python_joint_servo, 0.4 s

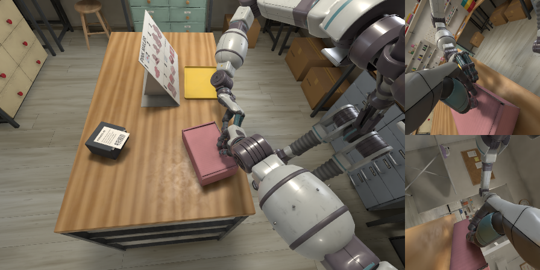R joints 78 74 -91 124 4 28 12, 500 -114 894, 50 66 -56, -35 75 56, 6, tips 25 45 153, 30 72 155, 6 72 154. L joints 108 44 -100 122 -88 37 128, 544 -43 914, 30 -21 -93, 43 90 -6, 8, tips 21 -43 153, 30 -71 154, 6 -72 155. Torso joints 456. Base. Camera 774 295 1574, -21 -52 -83, -96 29 6
right.servo_j([1.369, 1.290, -1.582, 2.157, 0.066, 0.487, 0.215])
right.gripper.move(0.006)
right.move_thumb(0.025, 0.045, 0.153)
right.move_index(0.030, 0.072, 0.155)
right.move_middle(0.006, 0.072, 0.154)
left.servo_j([1.883, 0.765, -1.739, 2.121, -1.528, 0.648, 2.242])
left.gripper.move(0.008)
left.move_thumb(0.021, -0.043, 0.153)
left.move_index(0.030, -0.071, 0.154)
left.move_middle(0.006, -0.072, 0.155)
torso.move(0.456)
base.move(0.000, 0.000, 0.000)

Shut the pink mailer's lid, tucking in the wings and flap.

right.servo_j([1.350, 1.310, -1.576, 2.171, 0.072, 0.495, 0.193])
right.gripper.move(0.009)
right.move_thumb(0.018, 0.042, 0.153)
right.move_middle(0.006, 0.073, 0.154)
left.servo_j([1.889, 0.765, -1.736, 2.127, -1.530, 0.656, 2.253])
left.gripper.move(0.035)
left.move_thumb(0.023, -0.029, 0.153)
left.move_index(0.030, -0.092, 0.155)
left.move_middle(0.006, -0.083, 0.154)
